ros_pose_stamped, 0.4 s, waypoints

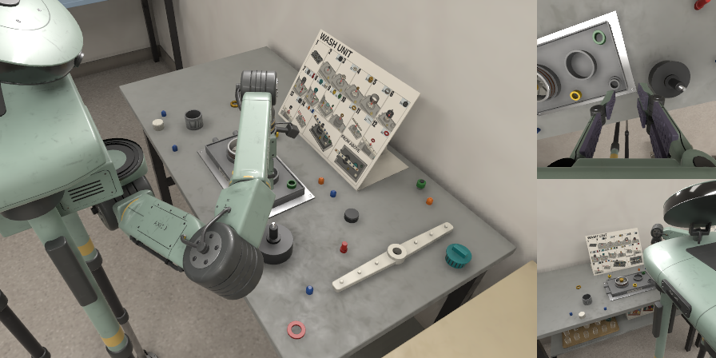R 533 -54 137, 1 1 -100, -28 -96 -1, 36. Base. Camera 189 -690 824, 36 63 -69, 87 -50 0
pose: {position: {x: 0.5332, y: -0.0543, z: 0.1371}, orientation: {x: -0.990, y: 0.139, z: -0.002, w: 0.004}}
gripper: {position: 0.0355}
base: {forward: 0.0000, left: 0.0000, turn_left: 0.000}

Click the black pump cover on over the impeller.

pose: {position: {x: 0.5090, y: -0.1456, z: 0.1377}, orientation: {x: -0.990, y: 0.139, z: 0.000, w: 0.000}}
base: {forward: -0.0002, left: 0.0001, turn_left: 0.000}
